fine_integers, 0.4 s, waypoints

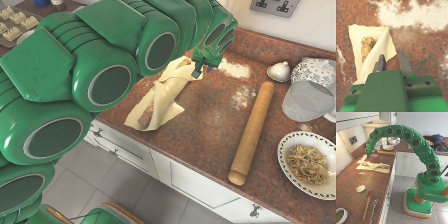R 853 -150 984, 37 17 -92, 19 -98 -10, 36. Camera 336 -289 1481, 46 28 -84, 48 -88 -3
85274,-14972,98367,-29366,-2472,-5828,3580

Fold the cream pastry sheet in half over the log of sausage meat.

86866,-14866,93421,-29380,-2227,-5926,3580
